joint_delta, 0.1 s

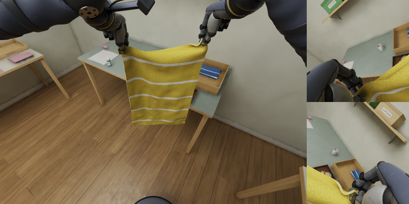R joints 91 40 -53 113 58 -103 57, 544 -163 618, 21 0 -98, 98 0 21, 0, tips 19 44 123, 25 54 125, 7 51 123, -10 43 56, -22 42 51. L joints 113 37 -85 113 67 -88 75, 544 100 593, 21 0 -98, -98 0 -21, 1, tips 17 -41 122, 23 -58 126, 5 -56 124, -10 -43 56, -22 -42 51. Torso joints 933. Base. Head 0 49. Camera 128 0 802, 66 0 -75, 0 -100 0

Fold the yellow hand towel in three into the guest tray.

R499502501501501500499500t499520490i496488495m499493496r500500500l500500500 L500499500500500499501499t501481491i498514495m500510495r500500501l500500500 B561499482
